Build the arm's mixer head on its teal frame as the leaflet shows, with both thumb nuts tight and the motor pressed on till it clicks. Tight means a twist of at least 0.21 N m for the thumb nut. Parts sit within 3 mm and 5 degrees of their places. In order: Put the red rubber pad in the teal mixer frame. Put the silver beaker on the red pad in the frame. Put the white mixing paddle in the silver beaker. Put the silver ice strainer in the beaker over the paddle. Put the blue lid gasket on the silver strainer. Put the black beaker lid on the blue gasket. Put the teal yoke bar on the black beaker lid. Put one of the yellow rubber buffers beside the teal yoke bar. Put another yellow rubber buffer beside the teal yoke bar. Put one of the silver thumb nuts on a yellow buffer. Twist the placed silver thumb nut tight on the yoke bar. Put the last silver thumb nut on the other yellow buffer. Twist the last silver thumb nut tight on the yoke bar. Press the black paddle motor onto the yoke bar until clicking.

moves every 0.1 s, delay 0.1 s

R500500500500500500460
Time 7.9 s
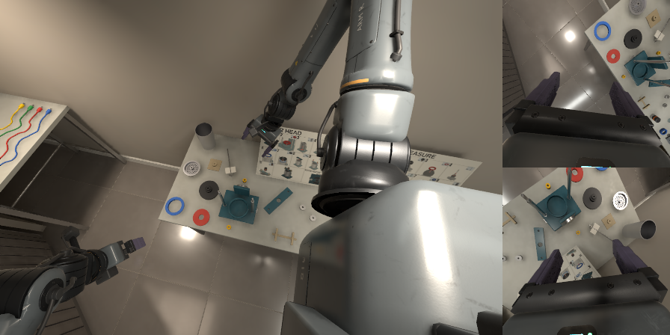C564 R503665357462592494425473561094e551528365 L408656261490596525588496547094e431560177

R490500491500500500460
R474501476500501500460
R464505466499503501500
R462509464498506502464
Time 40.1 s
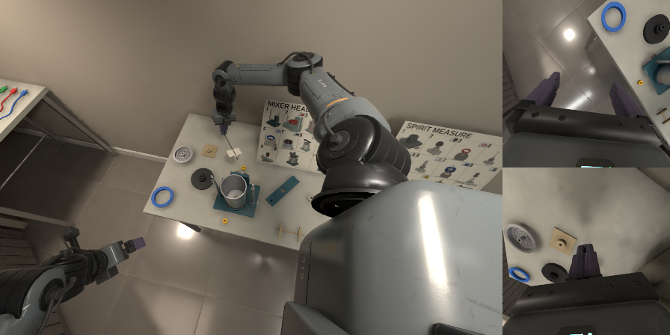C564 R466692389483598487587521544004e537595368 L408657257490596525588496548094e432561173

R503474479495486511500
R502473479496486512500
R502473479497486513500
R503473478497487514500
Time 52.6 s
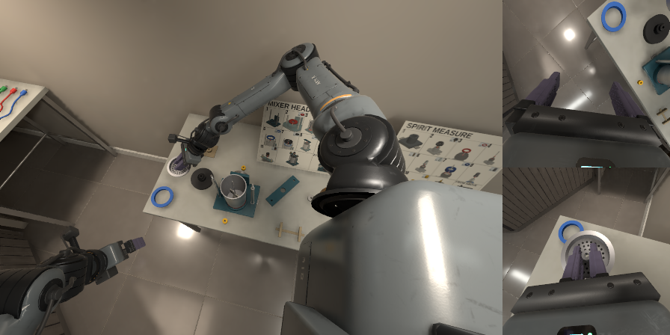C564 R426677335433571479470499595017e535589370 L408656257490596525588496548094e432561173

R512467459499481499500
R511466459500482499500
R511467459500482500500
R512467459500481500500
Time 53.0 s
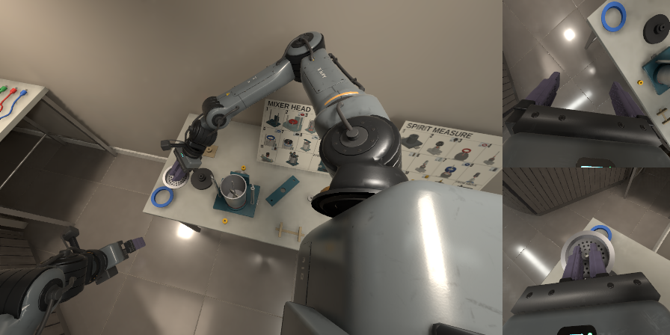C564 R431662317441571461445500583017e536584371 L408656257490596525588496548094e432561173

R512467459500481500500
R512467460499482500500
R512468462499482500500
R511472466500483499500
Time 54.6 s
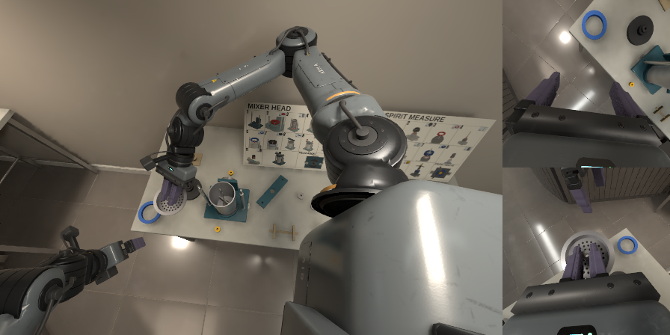C564 R439640292463571440416500554017e530580371 L407656260491596526589496546094e428560176

B500500429
B500500431
B500500436
B500500443
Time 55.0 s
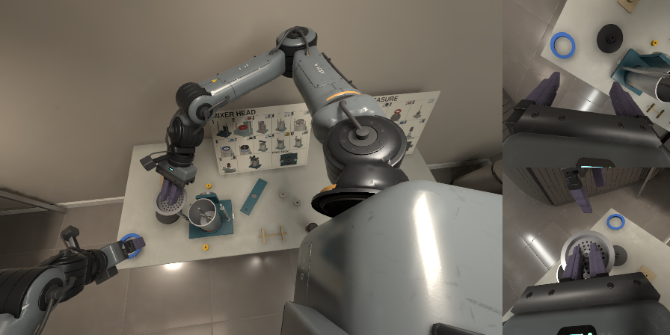C564 R440640295461571441417500555017e532580371 L407656264492596526590496544094e427560179

B500500453
B500500466
B500500480
hold
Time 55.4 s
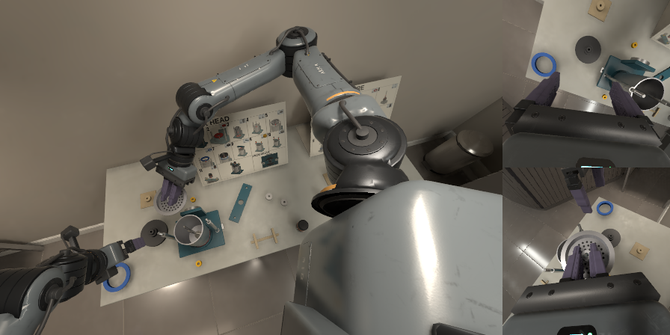C564 R441641293463571440415500553017e531581372 L409657261491596525589496546094e431561177

hold
R506506487500493500500 B500500500
R513513475500487500500
R515516470500485500500
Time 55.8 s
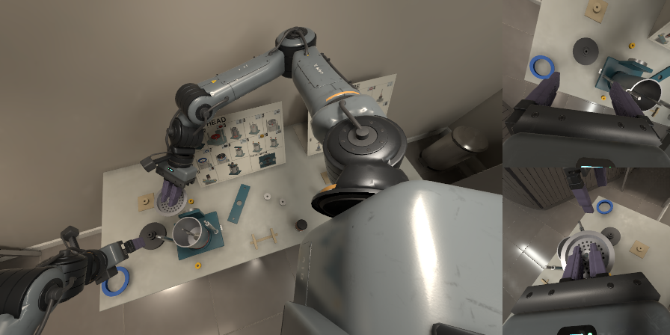C564 R442642290466571438413500548017e529582371 L409657260491596525588496547094e432561175

R514515472500485500500
R512513475500486500500
R510510480499489500500
R506506489500494500500
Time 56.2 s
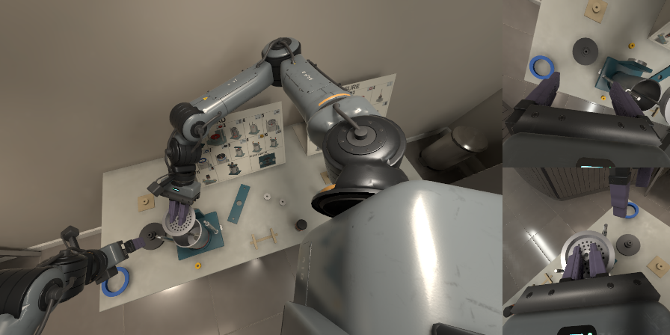C564 R448648277481571432404500528017e520586369 L409657260491596525588496547094e432561175

hold
hold
hold
hold
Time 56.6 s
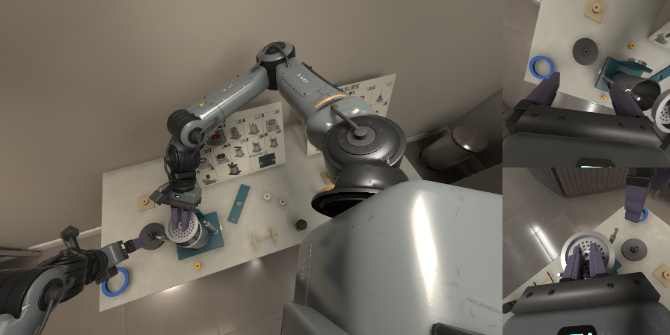C564 R449650274484571431403500523017e518588368 L409657260491596525588496547094e432561175

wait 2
R499501498
R498503495499500500500
R497504494
R498504495
R499506498
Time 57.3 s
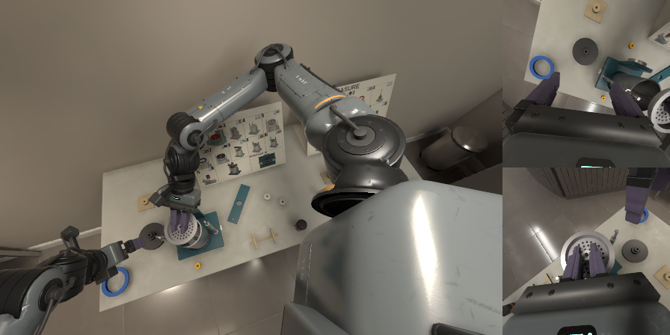C564 R448651273484570431403501523017e517589367 L409657260491596525588496547094e432561175

R500508500
R500505500
hold
hold
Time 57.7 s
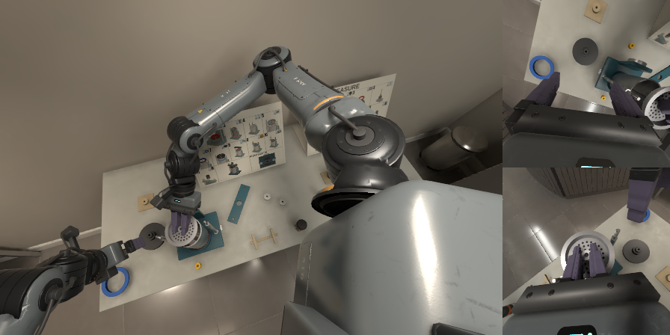C564 R448654272484570431403500523017e516590366 L409657260491596525588496547094e432561175

R500511500
R500523500
R500527499
R500525499
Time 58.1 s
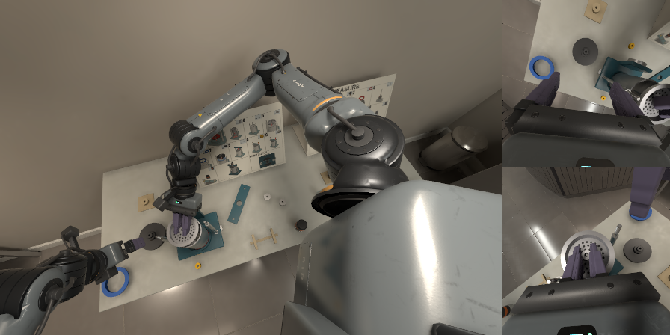C564 R448659272484570431403501522017e516592366 L409657260491596525588496547094e432561175

R500519500
R500514501
R500507500500500501500
hold
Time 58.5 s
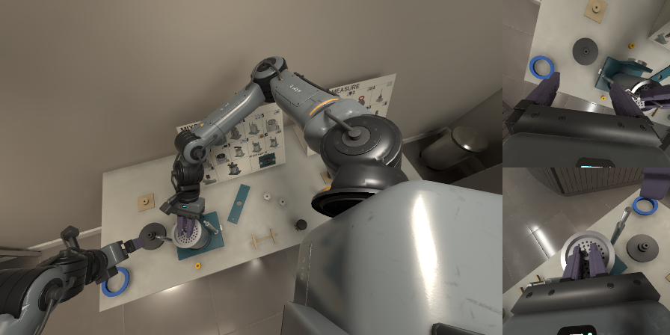C564 R448668272484570431403500522017e515596364 L409657260491596525588496547094e432561175

hold
R501501500500500500517
hold
hold
hold
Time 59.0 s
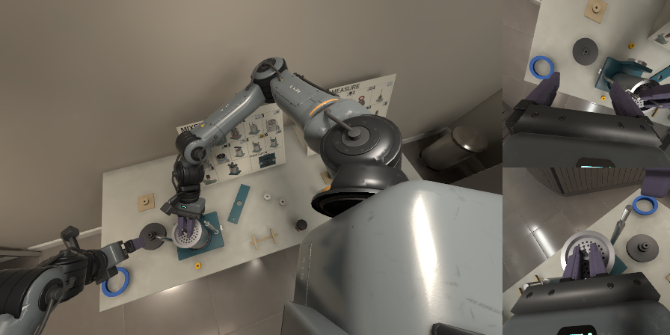C564 R448668272484570431403500522021e516596364 L409657260491596525588496547094e432561175

R500500500
hold
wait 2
R500483500 L486509487503494504460
R500466500 L471519474507489508460
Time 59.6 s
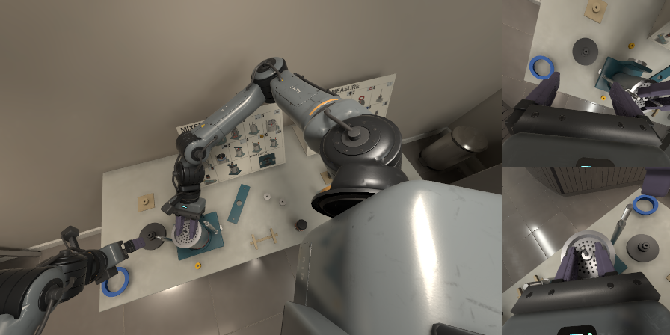C564 R448668272484570431403500523034e516596364 L409657260491596525588496547094e432561175

R499460499 L466528470508487509460
R499464501500501500500e503483506 L467533474508487509460
R498476511500508499500e511484508 L467535477508488509460
R496489521501515498500e520490509 L466535476508488509472
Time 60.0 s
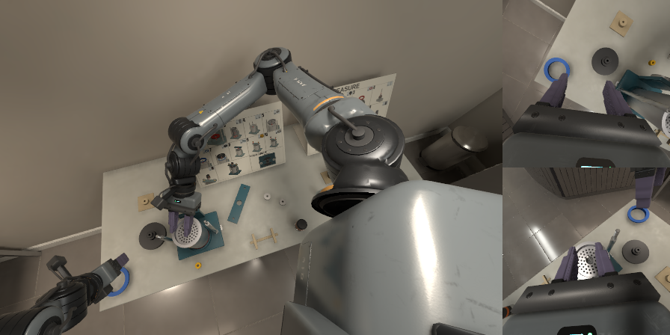C564 R448653272483570431403500523034e517590367 L395668249474591532578501562060e431570162

R496497526501518498500e524493508 L467535475508487509500
R495499528501518498500 L467536475508487509500
R495502532501518498500 L466535476509488509500
R494506536501519498500 L467535476508488509500
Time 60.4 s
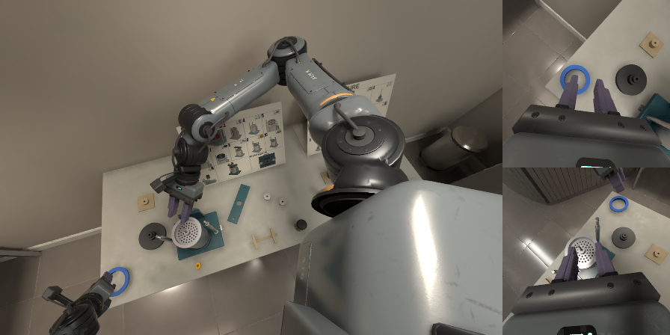C564 R446650283469572438412502547034e527585370 L380684238456582536565502576032e433583155

R494509540501519498500 L472532481505492506500
R494511543502519499500 L478527489503496503500
R494512545502519499500 L487515496
R495513544501518498500 L496505499
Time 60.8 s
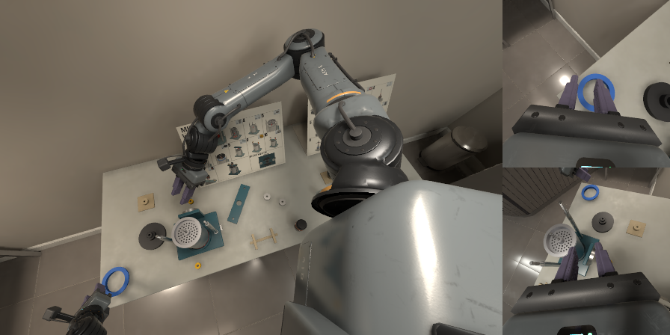C564 R443653300454574451429503571034e537583372 L367698230445575536555500584032e436595155

R495512541501518498500
R495510537502519498500
R497508528502519498500
R498505517502518498500
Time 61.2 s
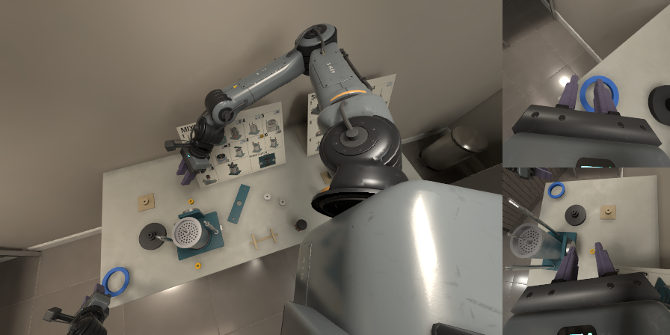C564 R441659319445577467452503588034e544581373 L366699230444575536554500584032e437597156

R498502509501518498500
R499501506501519499500
R500501505502519498500
R500501503502518498500
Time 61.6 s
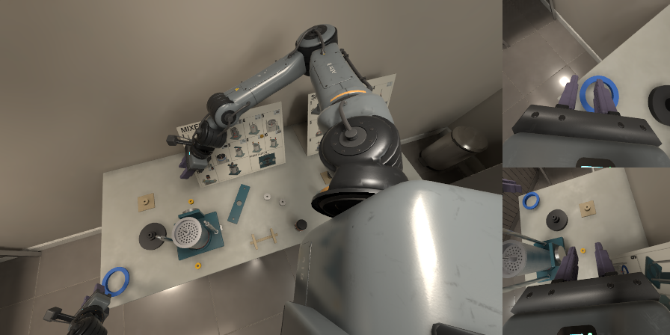C564 R440660324440579485479503598034e543581373 L366699230444575536554500584032e437597156

R499500503502518498500
R500501503501517498500
R500500502501511499500
hold
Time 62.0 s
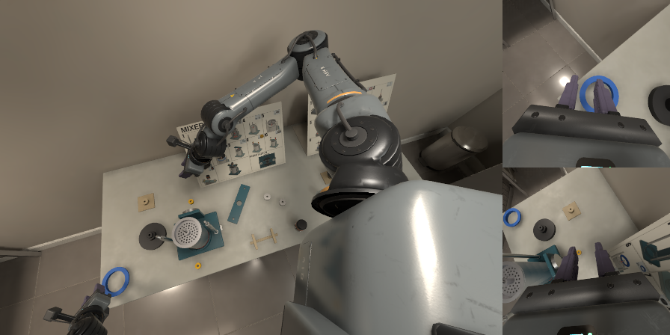C564 R441660326441581503506501600034e538584372 L366699230444575536554500584032e437597156

hold
hold
hold
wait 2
L501515499
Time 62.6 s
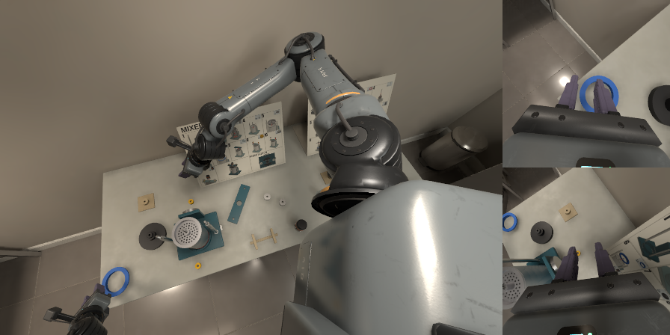C564 R441660326441581506510500600034e537585372 L367699230444575536554500584032e437597156

L502528498500500501500
L503528499
L501520499
R499500500 L499510500
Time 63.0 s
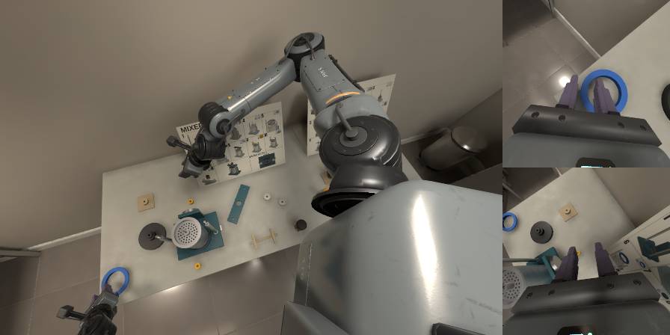C564 R441660326441581506510500600034e537585372 L367709229444574537555500584032e438603160

hold
L500500500
L500500500500500500479
hold
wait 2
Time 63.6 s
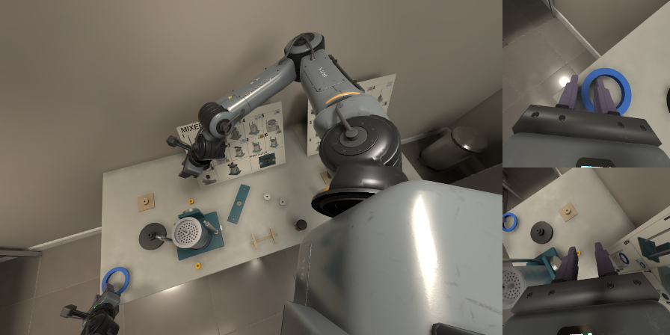C564 R440660326441581506510500600034e537585372 L367711229444574536554500584032e439605161

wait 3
L500500500500500500497
hold
hold
L500486500
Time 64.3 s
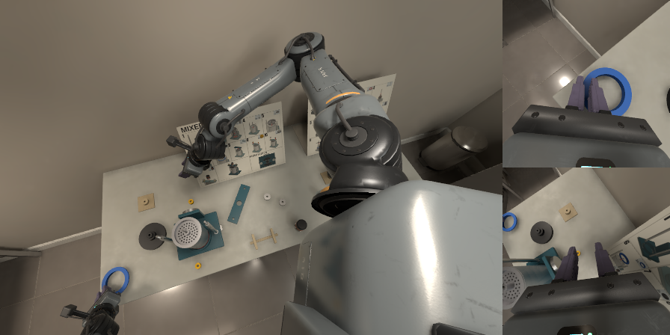C564 R441660326441581506510500600034e537585372 L367711229444574536554500584013e439605161

L503471499e491476484
Re499497501 L513462496500503500500
L527460494500506500500
L535460495499506500500
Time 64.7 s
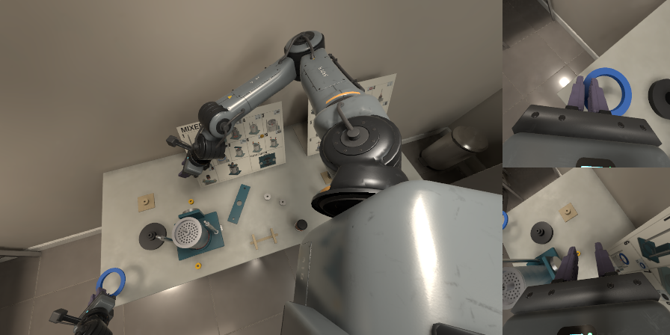C564 R440660326441581506510500600034e537584372 L371697228444574538557500582013e437596154

L537461499499505500500
L537461505500505500500
L537462509500504500500
L537464513500502500500
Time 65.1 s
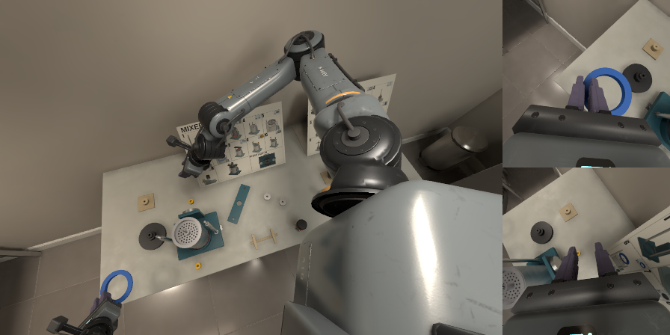C564 R440660326441581505510500600034e537584372 L388680229447574542563501578013e437583140

L537465517500501500500e498480497
L537465520500501500500
L537466521500501500500
L537466521
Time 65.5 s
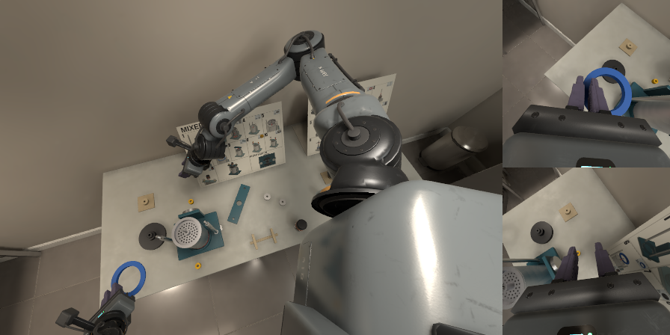C564 R440660326441581505510500600034e537584372 L404664236448574543564502576013e437575138

L537466521
L537466521
L537468521500501500500e490480533
L537475526
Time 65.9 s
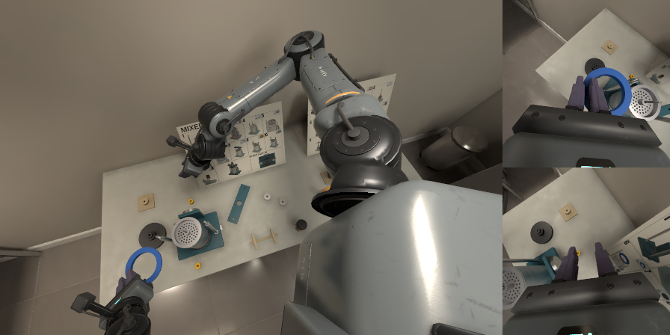C564 R441660326441581506510500600034e536584372 L421649245448573543565501576013e434569145

L536484532499501500500
L531501539499502500500
L525516542500503500500
R500500500 L519519534500503499500
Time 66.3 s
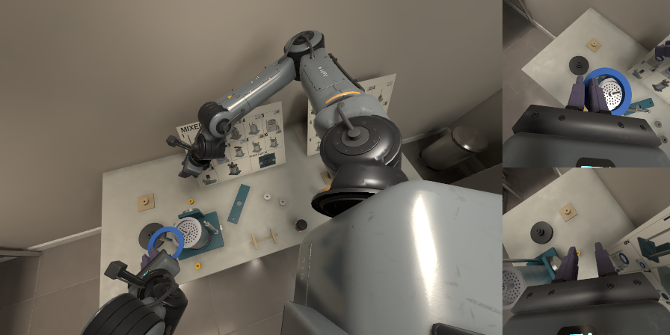C564 R440660326441581506510500600034e536584372 L435646259449574545567502574013e431565167

L513514524e502507530
L506507512500501500500e502503515
hold
hold
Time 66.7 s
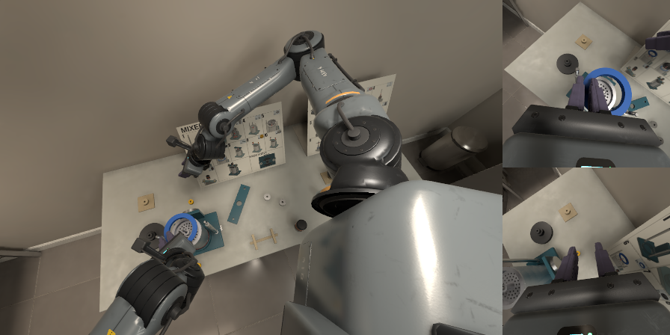C564 R440660326441581506510500600034e536584372 L440651268450574546569502572013e432570181

hold
hold
hold
hold
L499508501
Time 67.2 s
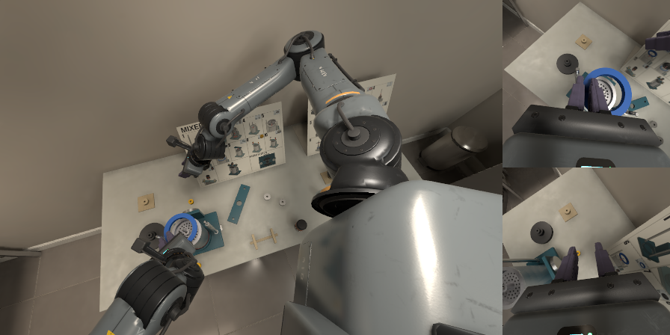C564 R440660326441581506510500600034e536584372 L440651268450574546569502572013e432570180

L499517501
L500524501
L500528500
L500524500
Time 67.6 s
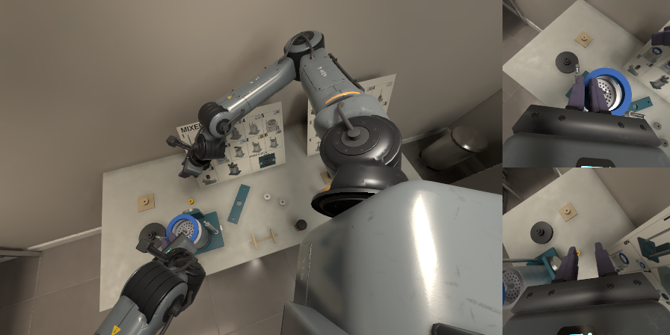C564 R440660326441581506510500600034e536584372 L439658268450574546569502572013e432574180

L500515499
L500507499
hold
hold
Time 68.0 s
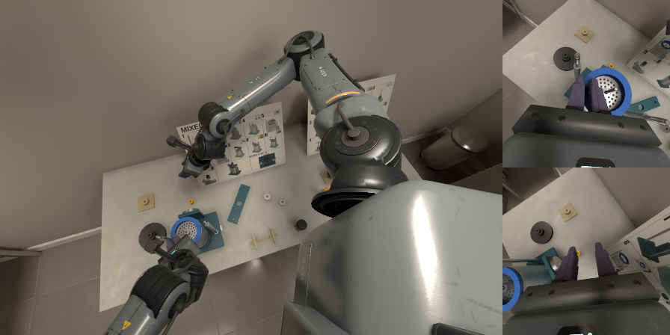C564 R440660326441581506510500600034e536584372 L439665268450574546569502572013e432578180

hold
L500500501499500500513
hold
hold
